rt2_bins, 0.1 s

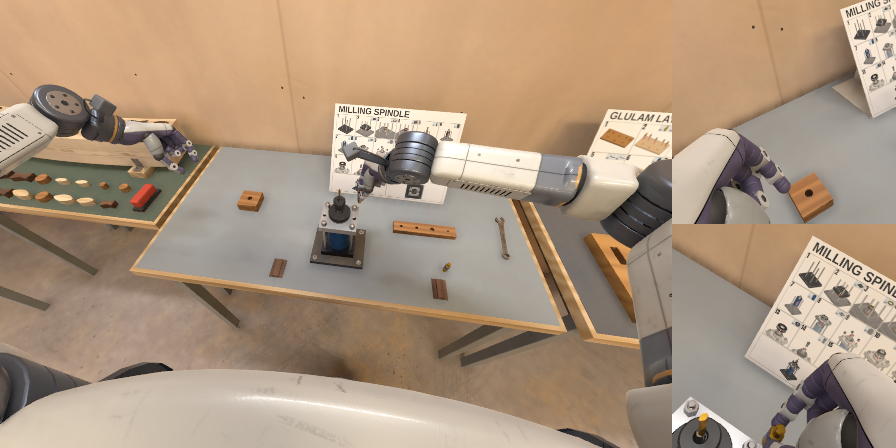R 568 2 211, -3 26 -97, 99 12 0, 2, tips 15 34 124, 17 57 125, 6 45 62, -10 42 56, -22 42 51. L 570 456 258, -7 -42 -91, -98 17 0, 21, tips 16 -21 124, 15 -72 126, 7 -43 74, -10 -40 66, -21 -40 59. Camera 124 10 649, 61 8 -79, 13 -99 0

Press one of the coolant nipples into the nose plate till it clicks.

0 120 130 130 128 128 114 255 128 128 128 128 128 128 128 128 128 128 128 128 128 128 128 128 128 128 128 128 128 199 128 128 128 128 128 128 128 128 128 128 128 128 128 128 128
